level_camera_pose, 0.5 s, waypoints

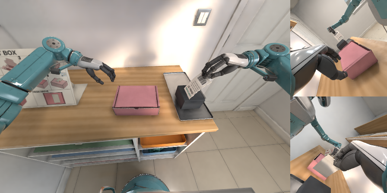R 257 242 336, -67 74 -2, -74 -67 -2, 0, tips 16 41 123, 22 51 124, 4 52 124. L -195 308 389, 34 94 0, -94 34 0, 47, tips 15 -16 125, 21 -78 125, 4 -78 125. Base. Camera 452, 0 74 67, 100 0 0
R564560334433574498426433498000t500500500i500500500m500500500 L451577347534594500406534500047t500500500i500500500m500500500 B500500500

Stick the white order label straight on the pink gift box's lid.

R564561334433574498426433498000t501513494i499490495m500495498 L451577347534594500406534500046m500501500 B475543479
